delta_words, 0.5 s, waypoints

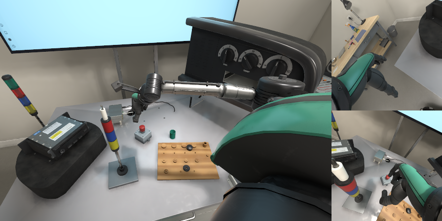R -133 399 471, -29 95 -8, -24 1 97, 29, tips 16 17 107, 16 77 108, 6 43 74, -10 40 66, -22 39 60. L -506 469 58, 1 100 -1, 97 -1 -23, 96, tips 15 12 123, 21 -106 124, 4 -106 125, -13 -107 122, -28 -104 102. Base. Head -42 38. Camera 1486, 0 62 79, 100 0 0

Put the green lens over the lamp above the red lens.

R right 111 down 140 away 100 cw 10 close 1t500499500i500500500m500500500r500500500l501500500 L right 0 B500500500
